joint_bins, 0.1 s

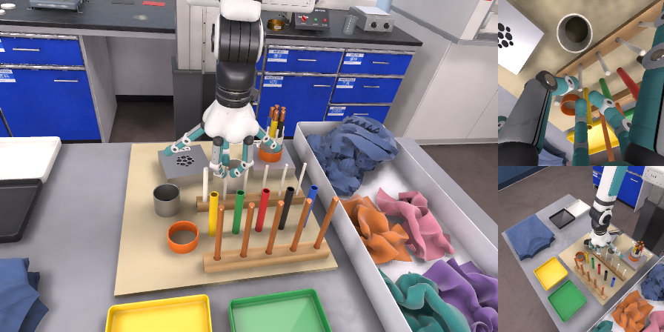R joints 7 45 115 0 20 -7, 508 -52 135, 0 0 -100, 100 0 0, 22, tips 0 -19 147, 113 -37 129, 11 15 147, -11 15 147, -113 -37 129. Torso joints 884. Camera 995 -156 548, -74 23 -63, 21 97 11

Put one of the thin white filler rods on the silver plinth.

128 129 127 128 127 128 35 128 128 128 128 128 128 128 128 128 128 128 128 128 128 128 128
